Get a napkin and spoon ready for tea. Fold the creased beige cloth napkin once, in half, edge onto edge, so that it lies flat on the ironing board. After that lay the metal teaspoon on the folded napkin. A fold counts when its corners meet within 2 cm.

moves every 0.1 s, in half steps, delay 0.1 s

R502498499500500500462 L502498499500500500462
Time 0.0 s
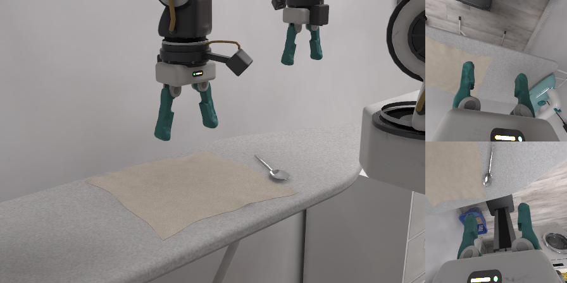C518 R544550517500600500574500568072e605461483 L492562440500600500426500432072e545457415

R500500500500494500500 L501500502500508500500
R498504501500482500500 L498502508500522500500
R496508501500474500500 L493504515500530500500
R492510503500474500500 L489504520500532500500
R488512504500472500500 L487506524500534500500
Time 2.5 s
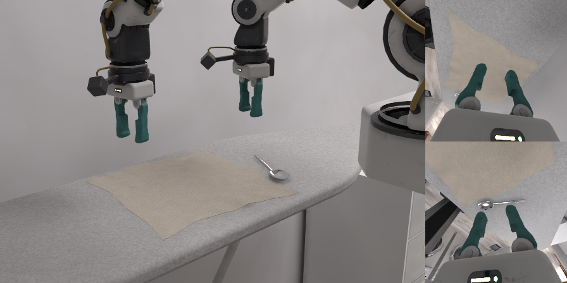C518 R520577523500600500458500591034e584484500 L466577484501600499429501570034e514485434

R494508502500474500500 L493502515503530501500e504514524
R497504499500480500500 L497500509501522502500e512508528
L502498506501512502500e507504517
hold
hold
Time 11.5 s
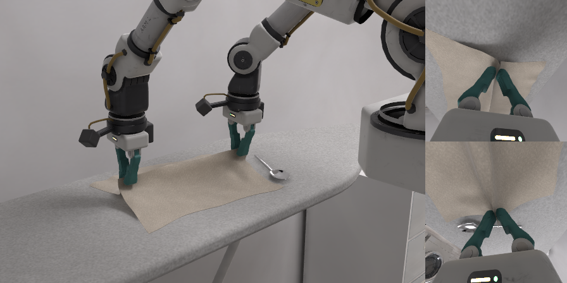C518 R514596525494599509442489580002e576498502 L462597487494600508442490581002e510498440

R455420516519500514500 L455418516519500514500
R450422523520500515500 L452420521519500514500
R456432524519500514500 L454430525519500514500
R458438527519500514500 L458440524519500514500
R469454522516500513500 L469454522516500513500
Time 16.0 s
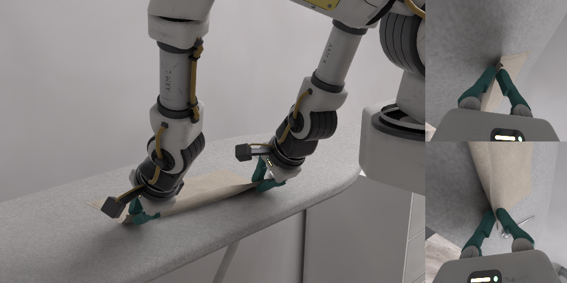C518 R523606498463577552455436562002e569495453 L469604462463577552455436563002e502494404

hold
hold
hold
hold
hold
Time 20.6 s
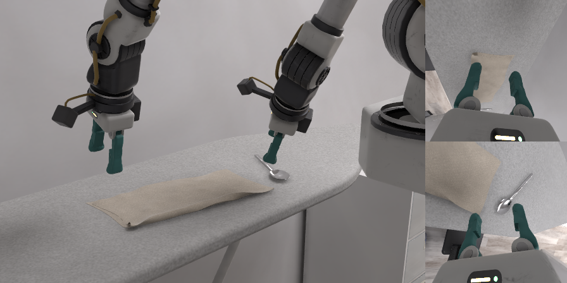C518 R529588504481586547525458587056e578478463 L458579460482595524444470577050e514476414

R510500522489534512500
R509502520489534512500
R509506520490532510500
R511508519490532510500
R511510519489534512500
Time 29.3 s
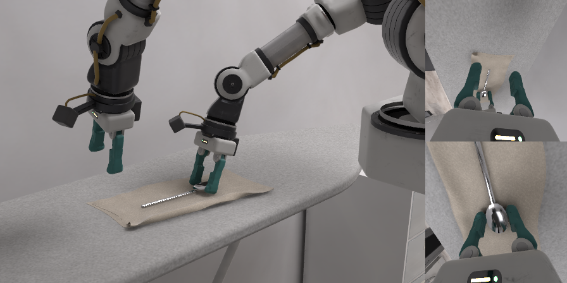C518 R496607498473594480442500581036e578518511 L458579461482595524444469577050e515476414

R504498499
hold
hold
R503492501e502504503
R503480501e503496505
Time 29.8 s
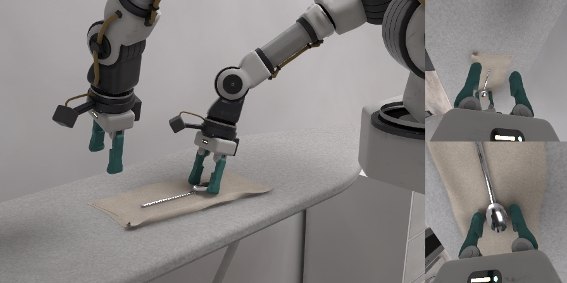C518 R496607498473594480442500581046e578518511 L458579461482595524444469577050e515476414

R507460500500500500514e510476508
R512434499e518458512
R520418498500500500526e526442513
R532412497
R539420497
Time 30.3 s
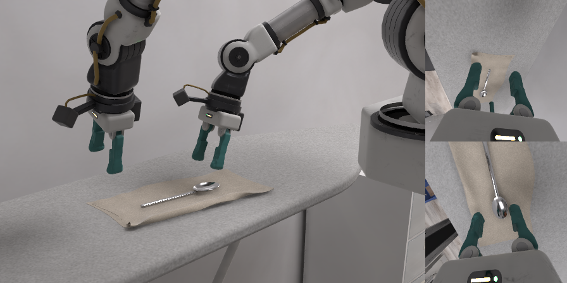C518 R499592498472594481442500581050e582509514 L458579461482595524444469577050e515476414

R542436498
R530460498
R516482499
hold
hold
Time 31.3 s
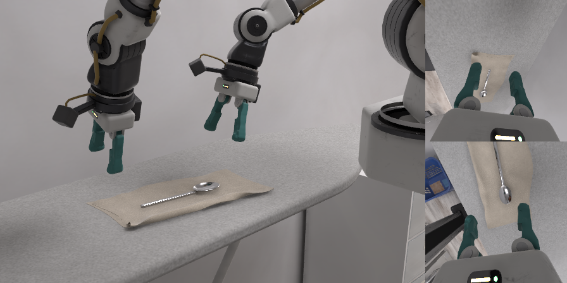C518 R506580498473594480442500581072e590497516 L458579461482595524444469577050e515476414

hold
hold
hold
hold
hold
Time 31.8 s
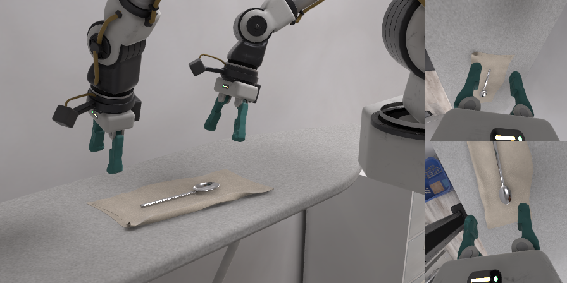C518 R506581498473594480442500581072e590497516 L458579461482595524444469577050e515476414

done
